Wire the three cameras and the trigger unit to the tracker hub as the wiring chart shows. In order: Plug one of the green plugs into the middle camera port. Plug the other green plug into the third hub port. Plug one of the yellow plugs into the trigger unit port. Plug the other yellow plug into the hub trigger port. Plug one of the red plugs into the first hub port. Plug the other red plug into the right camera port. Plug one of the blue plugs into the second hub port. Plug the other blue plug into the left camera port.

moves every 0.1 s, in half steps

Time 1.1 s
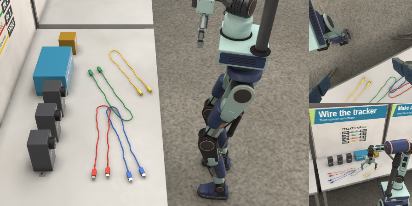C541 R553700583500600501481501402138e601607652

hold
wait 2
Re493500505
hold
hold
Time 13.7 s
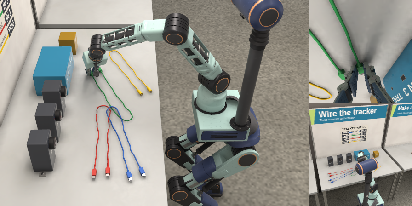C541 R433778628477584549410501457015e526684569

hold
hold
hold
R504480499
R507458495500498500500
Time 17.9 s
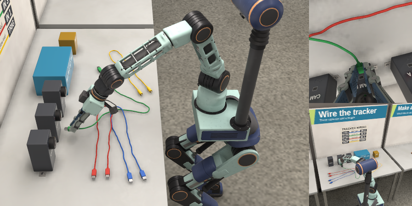C541 R430767526445583498505501400015e543678562

R478498510
R480502509
R483504503
R486506500
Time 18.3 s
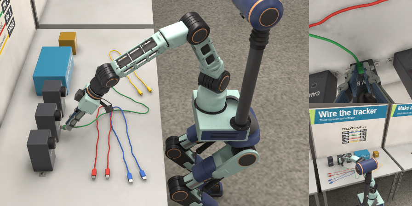C541 R426768527444583497505500400015e541679561

R490506498
R488504498
R486500500
R484500499
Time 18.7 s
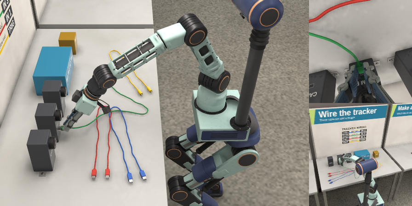C541 R424769527444583497505500400015e539680561

R486500500
hold
hold
R488500500
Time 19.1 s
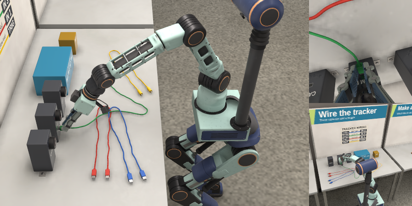C541 R423769527445583498505501400015e538680560

R482500499
R474500499
R468500498
hold
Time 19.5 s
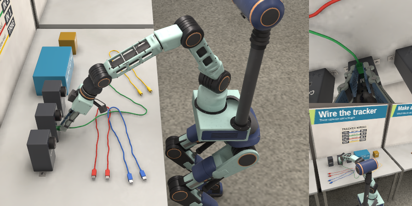C541 R421768527446584498505501400015e535682560

hold
R490502500
R502502500
R504500501
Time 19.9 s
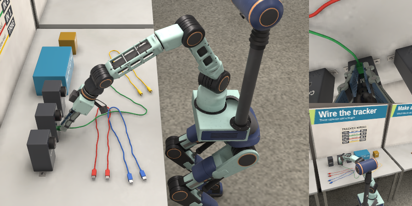C541 R421769527444583498505500400015e537681560

hold
hold
R500500500500500500521
hold
R500500500
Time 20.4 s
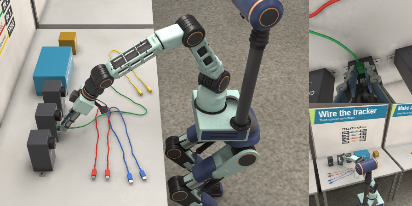C541 R422769527444583497505500400019e537681560

hold
hold
R513486506
R528470515500504500500
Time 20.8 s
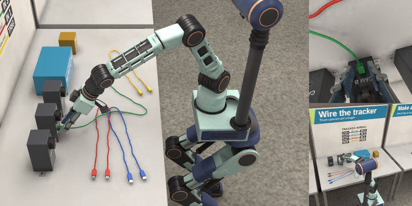C541 R422768527444583497505500400036e538680561

R542458540500514500500
R547460567500526498500
R543468587500532498500
R535480598500534498500
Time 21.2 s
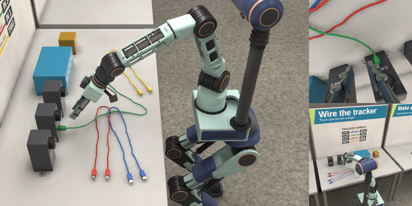C541 R431760538444583505492500400036e549674567

R526490604500534498500
R523494610500536498500
R519498609500536498500
R517502609502536498500
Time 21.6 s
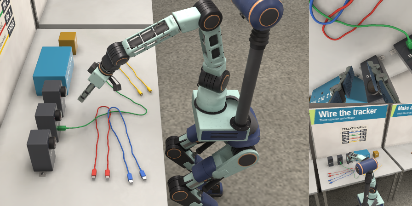C541 R437757564448583520464500407036e553671574

R515504610502534498500
R513506608500534500500
R511506608500536500500
R512508606500534498500
